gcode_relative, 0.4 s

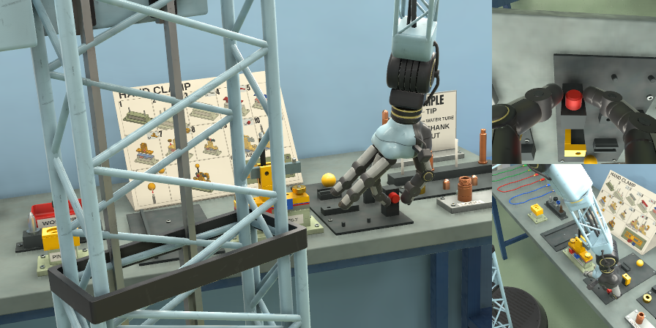R 126 -646 51, 21 -4 -98, 38 92 4, 23, tips 0 -25 175, 30 124 157, 0 21 178, -30 121 161. Camera -952 478 585, 79 -55 -28, -59 -81 -7

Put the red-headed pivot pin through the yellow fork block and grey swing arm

G91 G1 X0.0 Y0.0 Z0.0 A0.0 B0.0 C0.0 S2.0
M100 (thumb) 0.0 1.8 0.5
M100 (middle) 0.0 -4.3 0.1
